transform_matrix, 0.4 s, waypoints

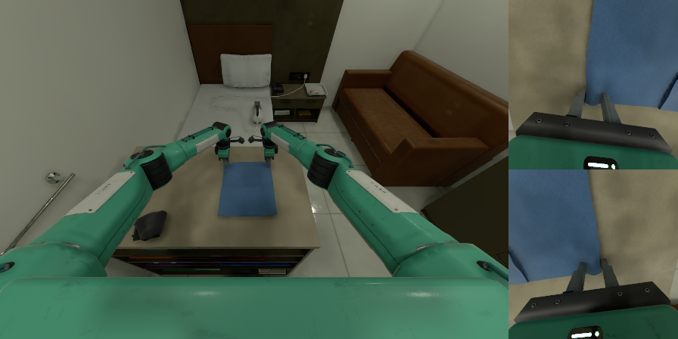R 756 -74 814, -8 0 -100, 100 0 -8, 31. L 749 151 814, -8 0 -100, -100 0 8, 31. Base. Head 0 50. Camera 134 0 1504, 64 0 -77, 0 -100 0
right matrix: -0.002 0.997 -0.078 0.756 1.000 0.001 -0.002 -0.074 -0.002 -0.078 -0.997 0.814; gripper: 0.031
left matrix: 0.005 -0.997 -0.082 0.749 -1.000 -0.005 -0.003 0.151 0.002 0.082 -0.997 0.814; gripper: 0.031
base: 0.000 0.000 0.000
head: 0.000 0.872

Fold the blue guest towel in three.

right matrix: -0.002 0.998 -0.070 0.752 1.000 0.002 -0.002 -0.074 -0.002 -0.070 -0.998 0.812; gripper: 0.025
left matrix: 0.005 -0.996 -0.088 0.745 -1.000 -0.004 -0.003 0.151 0.002 0.088 -0.996 0.814; gripper: 0.025
head: 0.000 0.867
